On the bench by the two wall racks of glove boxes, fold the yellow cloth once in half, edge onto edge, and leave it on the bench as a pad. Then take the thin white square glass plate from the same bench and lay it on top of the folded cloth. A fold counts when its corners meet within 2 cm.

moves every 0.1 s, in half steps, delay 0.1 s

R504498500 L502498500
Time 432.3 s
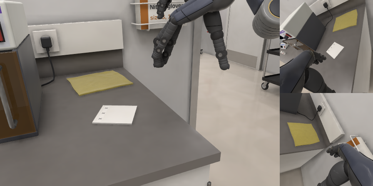C522 R534511454500600500409500542096t515488623i521606624m504606625r487607622l472604602e592512401 L527527351500600500591500458096t515512623i521394624m504394625r487393622l472396602e573524283

R504504500 L502504500
R502516502e500516502 L504516500e498516500
R502532502e498532502 L504530502e496532500
R502544502e500542500 L502542502e500544502
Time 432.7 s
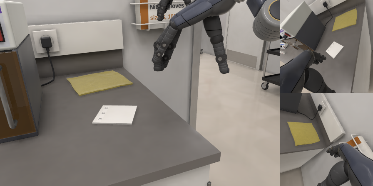C522 R534515454500600500409500542096t515488623i521606624m504606625r487607622l472604602e592516401 L527531351500600500591500458096t515512623i521394624m504394625r487393622l472396602e573528283

R502548500e504546500 L502548502e508548502
R504544500e502544500 L504544500e506544500
R504540500e500540500 L504540500e500540500
R504540502e500540500 L502540500e498540500
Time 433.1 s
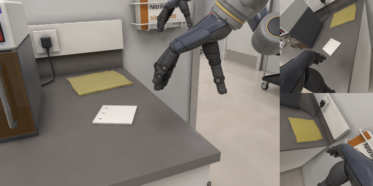C522 R534526454500600500409500542096t515488623i521606624m504606625r487607622l472604602e593526401 L527541350500600500591500458096t515512623i521394624m504394625r487393622l472396602e574538283

R502540502e498540502 L502540502e498540500
R502538502e498540502 L502538502e496540502
R502536500e498538502 L502536502e494538502
R504528500e494534502 L504528500e488532500
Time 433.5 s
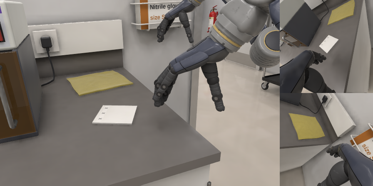C522 R534534454500600500409500542096t515488623i521606624m504606625r487607622l472604602e593535401 L527550351500600500591500458096t515512623i521394624m504394625r487393622l472396602e574547283

R504514500e494520502 L504514500e488518500
hold
hold
hold
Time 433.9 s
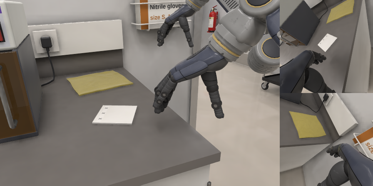C522 R534536454500600500409500542096t515488623i521606624m504606625r487607622l472604602e592537401 L527552351500600500591500458096t515512623i521394624m504394625r487393622l472396602e573549283

hold
R492504496502500502500t500501501i500499501m500498500r500498500l500499501 L488498514502502502500t500499500i500501500m500502500r500502500l500501501
R482506490502502504500t500510501i500490501m500490500r500490500l500493504 L470498528504504504500t500490501i500510501m500510500r500510500l500507504
R472508486504502506500t500512501i500487501m500488500r500488500l500492504 L454498544504508506500t500489501i500513501m500512500r500512500l500508504
